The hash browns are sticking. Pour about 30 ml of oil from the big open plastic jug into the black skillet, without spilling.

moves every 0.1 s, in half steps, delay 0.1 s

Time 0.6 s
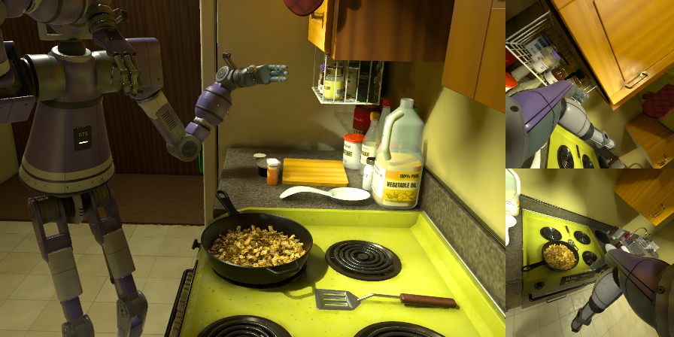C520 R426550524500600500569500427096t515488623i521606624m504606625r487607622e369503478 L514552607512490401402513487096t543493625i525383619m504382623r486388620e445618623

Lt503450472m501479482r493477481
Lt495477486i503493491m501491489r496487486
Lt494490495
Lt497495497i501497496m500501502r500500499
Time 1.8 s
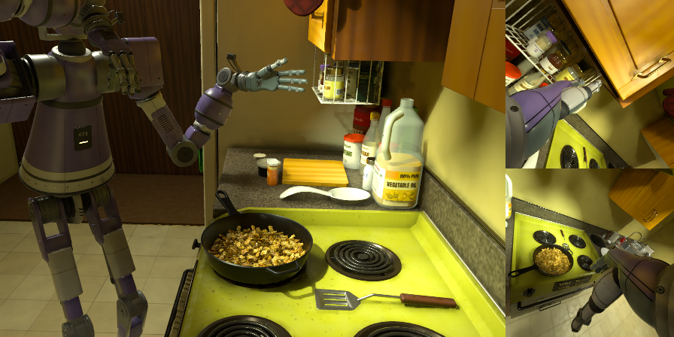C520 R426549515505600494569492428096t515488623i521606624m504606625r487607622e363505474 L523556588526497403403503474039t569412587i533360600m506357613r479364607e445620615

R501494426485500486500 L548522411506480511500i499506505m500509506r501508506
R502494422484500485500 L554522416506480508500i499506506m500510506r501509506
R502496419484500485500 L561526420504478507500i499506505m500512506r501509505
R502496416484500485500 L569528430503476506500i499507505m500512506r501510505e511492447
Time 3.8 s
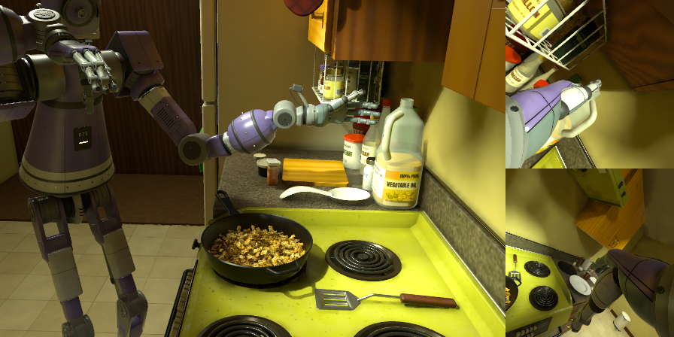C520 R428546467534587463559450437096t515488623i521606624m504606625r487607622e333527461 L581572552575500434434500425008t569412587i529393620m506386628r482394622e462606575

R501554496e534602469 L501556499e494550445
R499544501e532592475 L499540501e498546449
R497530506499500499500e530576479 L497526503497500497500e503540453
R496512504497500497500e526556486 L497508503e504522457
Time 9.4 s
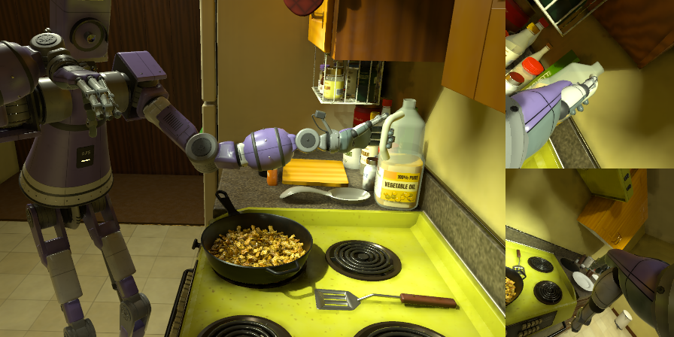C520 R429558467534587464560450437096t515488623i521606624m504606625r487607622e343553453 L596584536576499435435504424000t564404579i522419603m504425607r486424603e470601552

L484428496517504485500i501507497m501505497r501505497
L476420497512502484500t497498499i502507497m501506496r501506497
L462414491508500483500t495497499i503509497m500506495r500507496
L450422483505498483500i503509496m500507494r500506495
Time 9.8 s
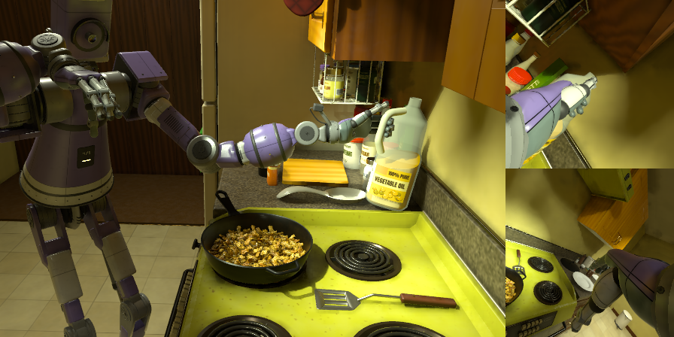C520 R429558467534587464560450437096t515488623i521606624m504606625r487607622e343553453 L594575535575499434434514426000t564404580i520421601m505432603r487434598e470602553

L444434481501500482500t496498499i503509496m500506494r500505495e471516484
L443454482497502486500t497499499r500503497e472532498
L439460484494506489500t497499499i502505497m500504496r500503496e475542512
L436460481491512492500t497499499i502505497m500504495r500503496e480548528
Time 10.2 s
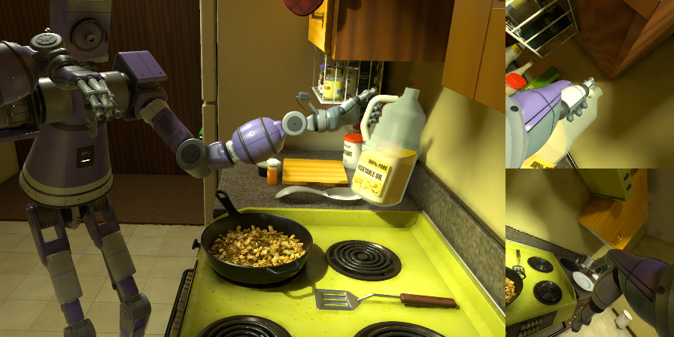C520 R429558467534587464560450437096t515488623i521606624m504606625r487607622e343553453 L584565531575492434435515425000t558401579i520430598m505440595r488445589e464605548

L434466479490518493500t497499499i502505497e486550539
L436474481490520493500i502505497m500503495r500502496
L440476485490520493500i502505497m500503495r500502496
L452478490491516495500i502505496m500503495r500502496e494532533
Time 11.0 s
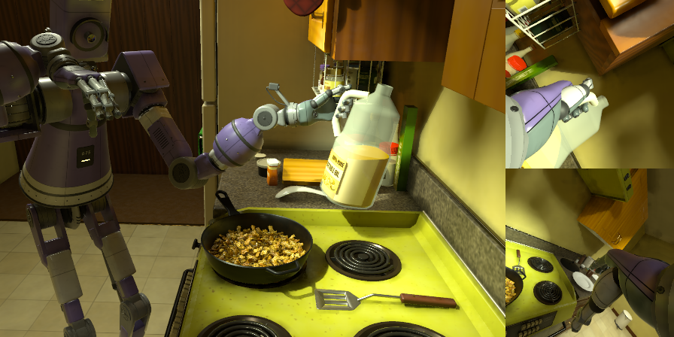C520 R429558467534587464560450437096t515488623i521606624m504606625r487607622e343553453 L563559524561482423422504437000t554400578i521442595m505448583r488450576e458618556

Li501504496m500502495r500501497
L497490503503500491500i500504496m500501495r500500497
Li500504495m500501495r500500497
L497488500i500504495m500501495r501500497
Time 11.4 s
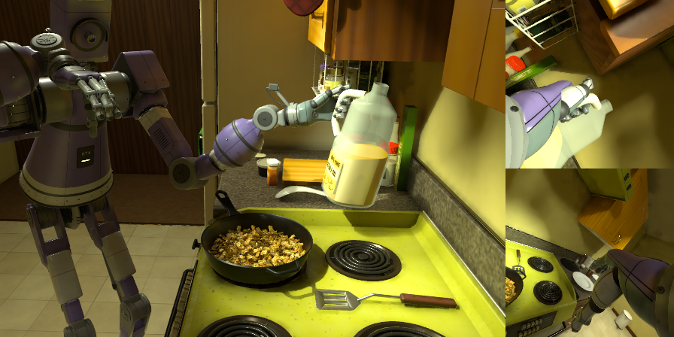C520 R429558467534587464560450437096t515488623i521606624m504606625r487607622e343553453 L563559525561482423422506437000t554400578i522448591m505450577r487452571e458618557

L497488497500502494500i500503495m500501496r501500497
L496486493504506496500i500503495m500501495r500500497
L493478487510512495500i500503494r500500497e533502544
L494474483515520495500i500503495m500500496r500499497e552498571
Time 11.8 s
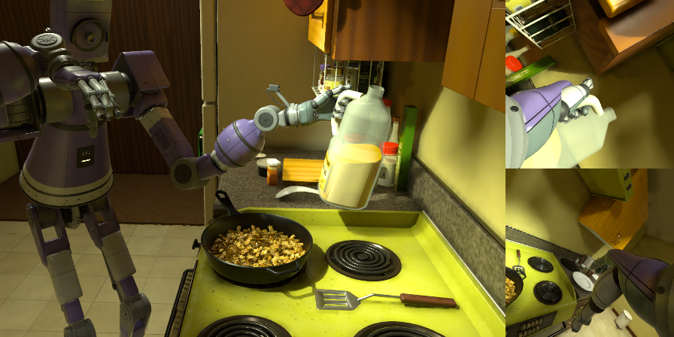C520 R429558467534587464560450437096t515488623i521606624m504606625r487607622e343553453 L563559524559483421421508439000t554400578i522452587m505453573r488454565e459618559

L495478482521526498500i500503495m500500496r500499497e559492577
L492480482523528499500i500503495m500500496r500499497e559484575
L487478479523528499500i500502495m500500496e554476568
L485480481525528499500i500502495m500500496r500499497
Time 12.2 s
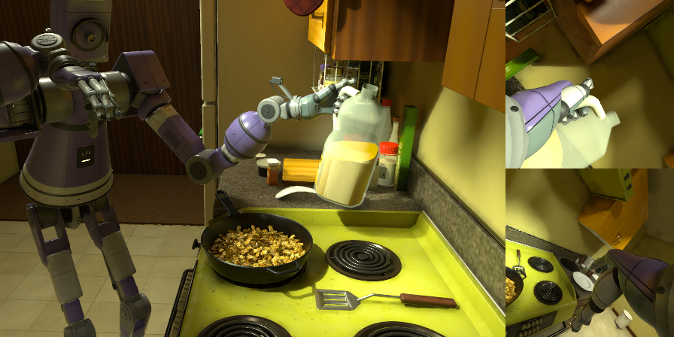C520 R429558467534587464560450437096t515488623i521606624m504606625r487607622e343553453 L562556519545493411412514454000t554400578i522456583m505455569r488455562e470617572

L487482482525530499500i500502495m500500496r500499497
L487486485525528499500i500502495m500500496
L485486486527528498500i500502495m500499496r500499497
L484484485528528496500i500502495m500499496
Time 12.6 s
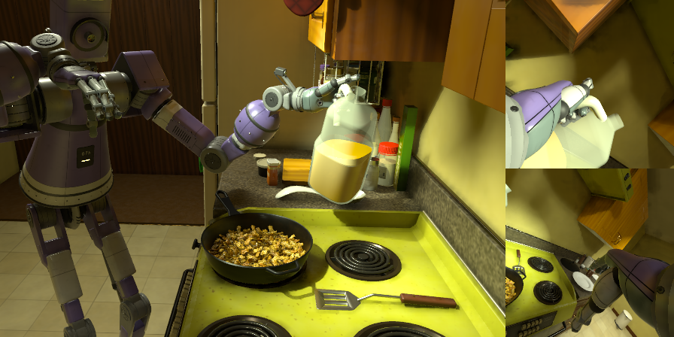C520 R429558467534587464560450437096t515488623i521606624m504606625r487607622e343553453 L559555514526507404405519476000t554400578i522458579m505457565r488457560e479611584

L481486485528526493500i500501495m500499496r500499497
L481488488528524491500i500501495m500499496
L478490488529524489500i500501495m500499496r499498497
L477490489529524486500i500501495m500499496r499498497
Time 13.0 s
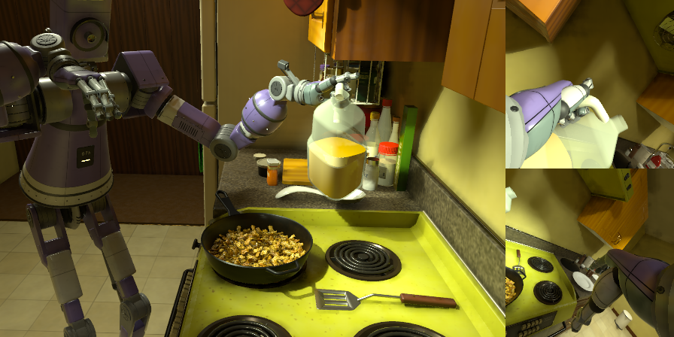C520 R429558467534587464560450437096t515488623i521606624m504606625r487607622e343553453 L555555509508522403403525497000t554400578i522460574m505459562r488459558e485603590

L474494489531524485500i500500495m500499496r500498497
L470500491532522481500i500500495m500499496r500498497
L469502492530520479500i500500495m500499496r500498497
L464506494530520479500i500500495m500499496r500498497
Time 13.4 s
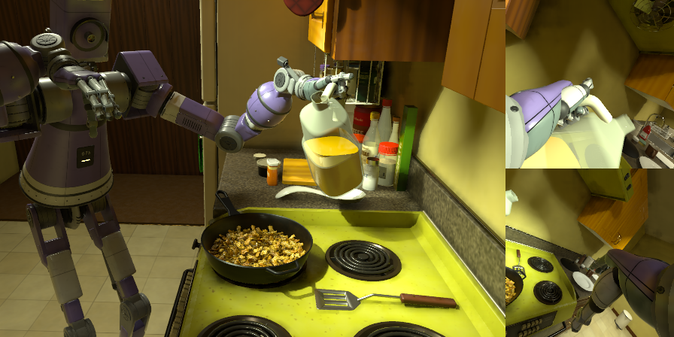C520 R429558467534587464560450437096t515488623i521606624m504606625r487607622e343553453 L549557506495540408408534520000t554400578i522461568m505461558r487461555e488597594

L464506494530520479500i500500496m500498496r501497497
L462510497532520478500t503501501i500500496r501497496
L460512498532520475500t505502502i500499496
L460514498530520476500t508503502i500499496
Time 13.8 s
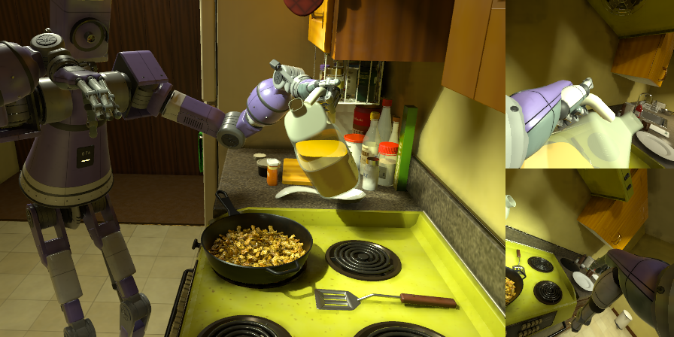C520 R429558467534587464560450437096t515488623i521606624m504606625r487607622e343553453 L542561505489553416416540536000t555400577i522461564m505461556r488462554e489596596

L462514500530520476500t508504502i500499496r500497496
L465512500529518478500i500499496
L467510500526514481500
L473504502521510484500i500499496
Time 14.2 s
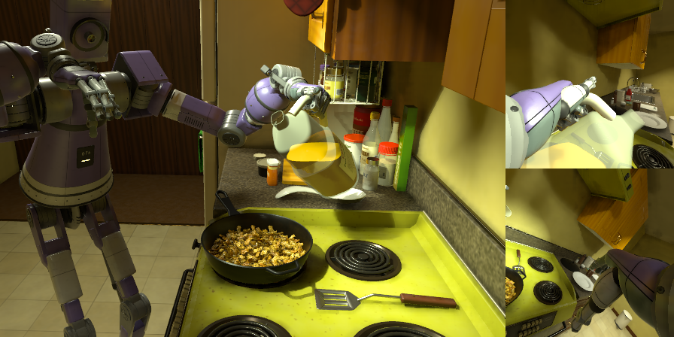C520 R429558467534587464560450437096t515488623i521606624m504606625r487607622e343553453 L535566504486566426427544553000t563403579i522461563m505462556r488463554e490595598

L480500503518508487500
hold
hold
L497488503511500491500
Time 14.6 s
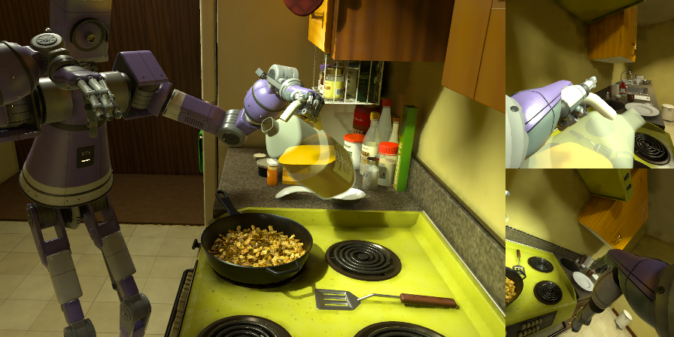C520 R429558467534587464560450437096t515488623i521606624m504606625r487607622e343553453 L531569504485571431432543559000t564404579i522461563m505462556r488463554e490595599

L497488503515500490500
L496492502517500488500i500499496
L496496499518500484500
L494506492519502480500
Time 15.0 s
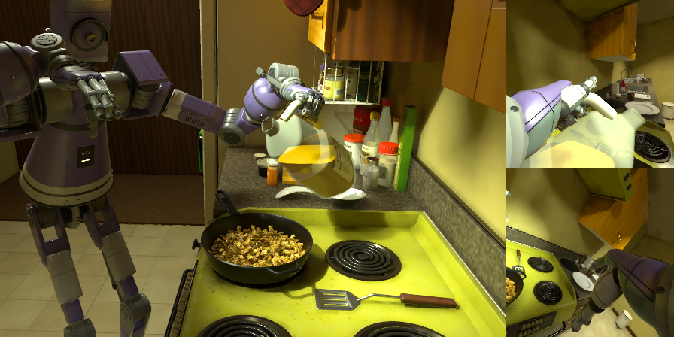C520 R429558467534587464560450437096t515488623i521606624m504606625r487607622e343553453 L532569504485572432432543560000t564404579i522461563m505462556r488463554e490594598

L494512486522502474500
L494518483525502471500
L492520485526502469500
L491520492526504469500
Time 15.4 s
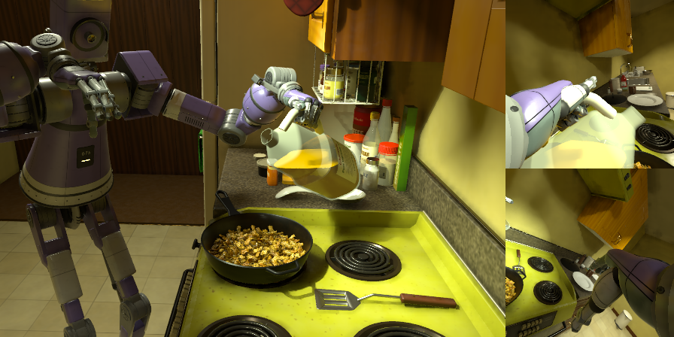C520 R429558467534587464560450437096t515488623i521606624m504606625r487607622e343553453 L531574501493578438437544564000t565404579i522461563m505462556r488463555e490594597

L490522496525502471500
L490522499523500472500
L490520499523500472500
L490516499525502474500
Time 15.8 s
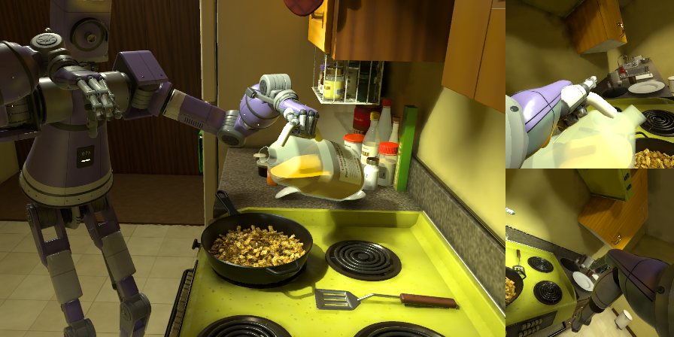C520 R429558467534587464560450437096t515488623i521606624m504606625r487607622e343553453 L531581499503584446444546569000t565404579i522461563m505462556r488463555e489595597

L493512502522502477500
L493508502519500480500
L494504503518500481500
L494500503516500483500
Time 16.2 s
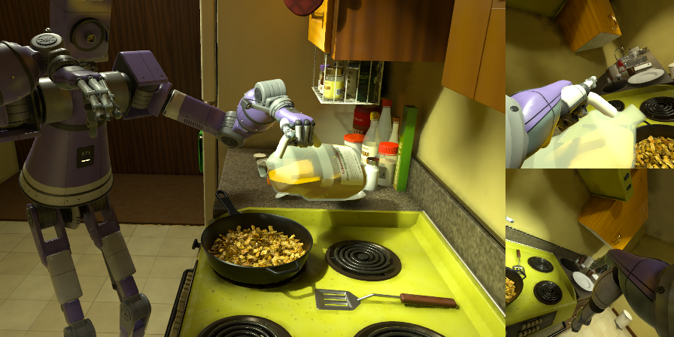C520 R429558467534587464560450437096t515488623i521606624m504606625r487607622e343553453 L530587499512588453449546573000t565404579i522461563m505462556r488464556e489596598

L494496503
hold
hold
hold
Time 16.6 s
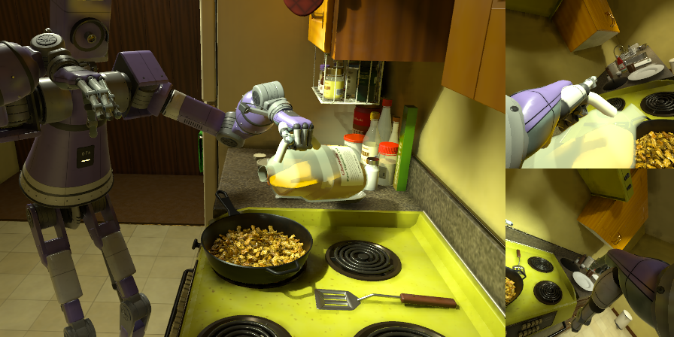C520 R429558467534587464560450437096t515488623i521606624m504606625r487607622e343553453 L530588499514588455450545574000t565404579i522461563m505462556r488464556e489596598

Lt499500501
Li500499496
L494486503
L493486504
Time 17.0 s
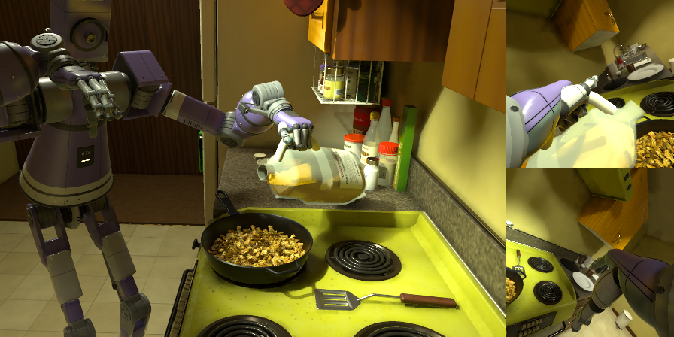C520 R429558467534587464560450437096t515488623i521606624m504606625r487607622e343553453 L530588499514588455450545574000t568405578i522461562m505462556r488464557e489596598

hold
L494488503
hold
Li500499496
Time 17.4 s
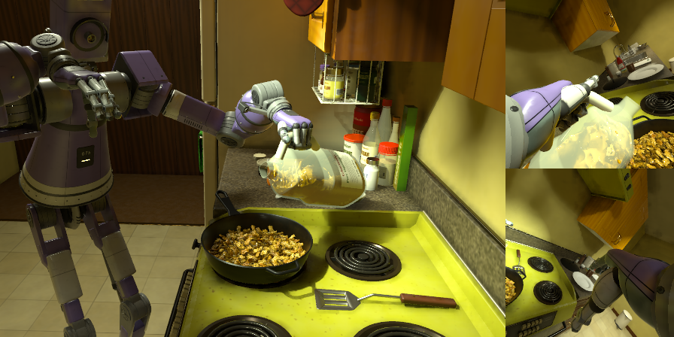C520 R429558467534587464560450437096t515488623i521606624m504606625r487607622e343553453 L530588499514588456450545574000t570406578i522460562m505461555r488464556e489596598

hold
hold
hold
Lt496498501i501499497r499494493
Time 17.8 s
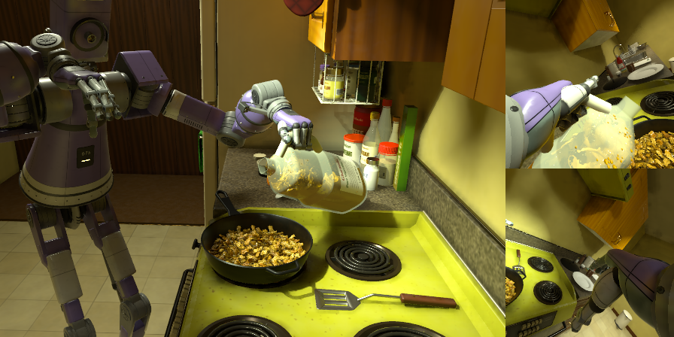C520 R429558467534587464560450437096t515488623i521606624m504606625r487607622e343553453 L530588499514589456450545574000t568405579i522460560m505462555r489465557e489596598

Lt497499501i501496499
Lt497499500
Lt499500500
Lt499500500
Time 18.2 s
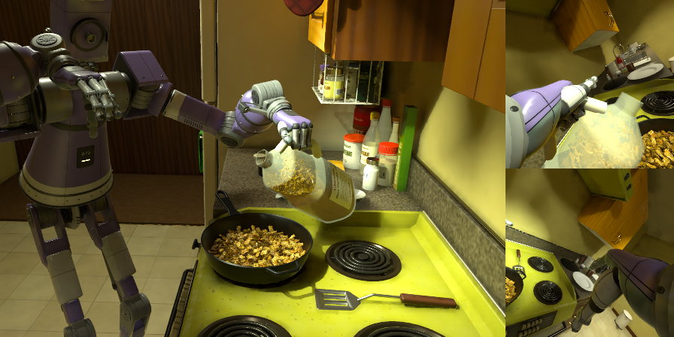C520 R429558467534587464560450437096t515488623i521606624m504606625r487607622e343553453 L530588499514589456451545574000t565405580i520462554m505461555r489464558e489596598

hold
Lt499499500i502497501
Lt498499500
Lm500497499
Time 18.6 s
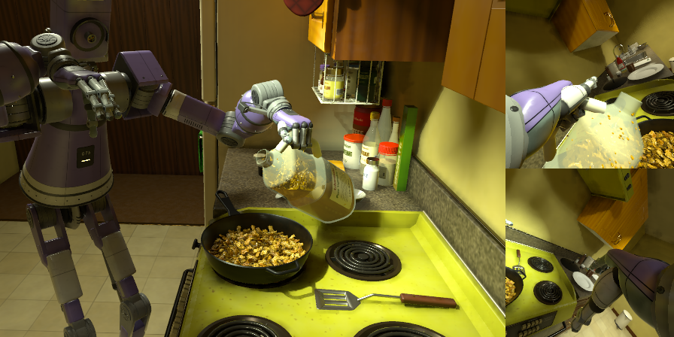C520 R429558467534587464560450437096t515488623i521606624m504606625r487607622e343553453 L530588499515588456451545574000t565405579i520462554m505461554r489464558e489596598

Lt500500501
Lt501500500
hold
hold
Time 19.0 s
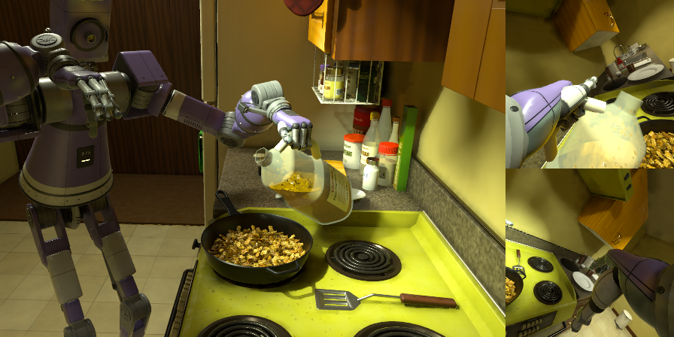C520 R429558467534587464560450437096t515488623i521606624m504606625r487607622e343553453 L530588499514588455450546574000t566405580i521461555m505461555r490465558e489596598

hold
hold
hold
hold
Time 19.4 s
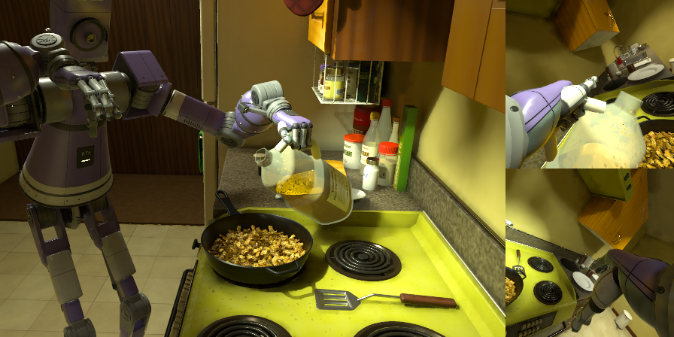C520 R429558467534587464560450437096t515488623i521606624m504606625r487607622e343553453 L530588499514588455450546574000t566405579i521461555m505461555r490465558e489596598

hold
hold
hold
hold
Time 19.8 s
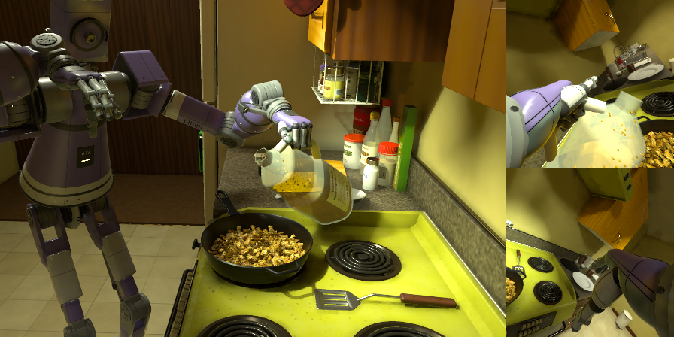C520 R429558467534587464560450437096t515488623i521606624m504606625r487607622e343553453 L530588499514588455450546574000t566405579i521461556m505461555r490465558e489596598

hold
L496488502510500493500
hold
hold
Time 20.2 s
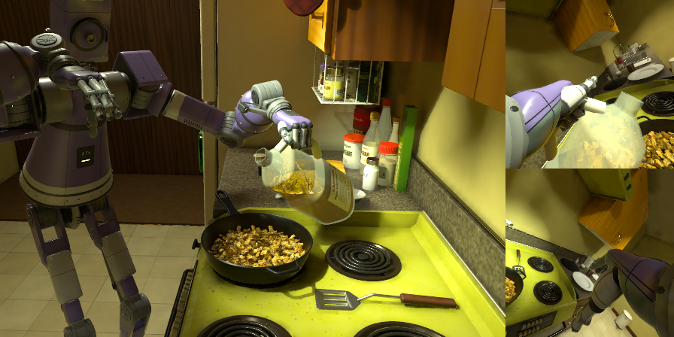C520 R429558467534587464560450437096t515488623i521606624m504606625r487607622e343553453 L530588499514588455451545574000t566404579i520462554m505461554r489464559e489596598

hold
hold
L494490503
hold
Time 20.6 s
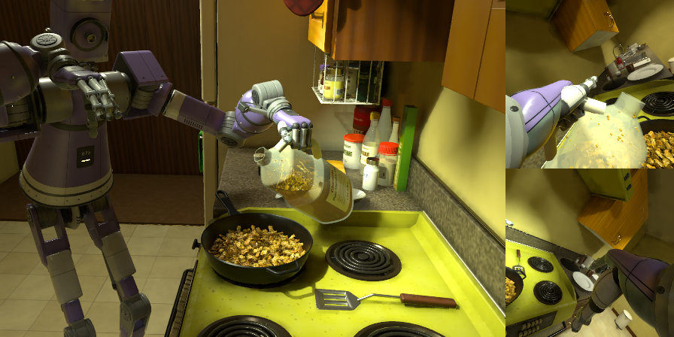C520 R429558467534587464560450437096t515488623i521606624m504606625r487607622e343553453 L530588499514588455450545574000t566404579i521461555m505461554r490465558e489596598

hold
hold
hold
hold
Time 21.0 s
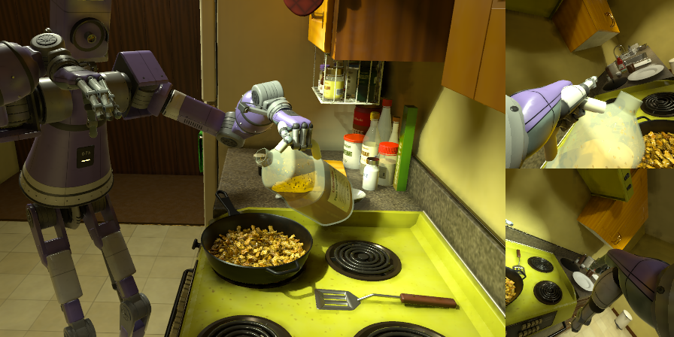C520 R429558467534587464560450437096t515488623i521606624m504606625r487607622e343553453 L530588499514588455450546574000t565404579i521461555m505461555r490465559e489596598

hold
hold
hold
hold
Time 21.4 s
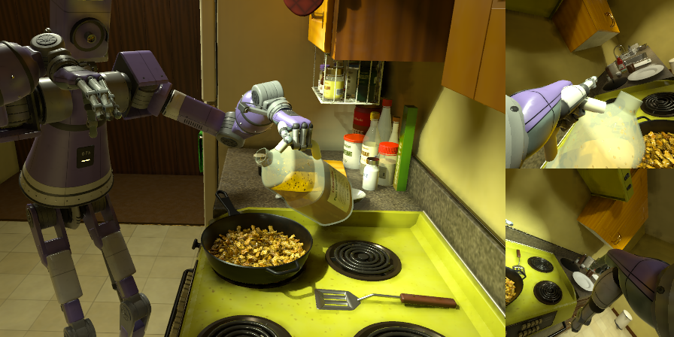C520 R429558467534587464560450437096t515488623i521606624m504606625r487607622e343553453 L530588499514588455450545574000t565404579i521461556m505461555r490465559e489596598

hold
hold
hold
hold
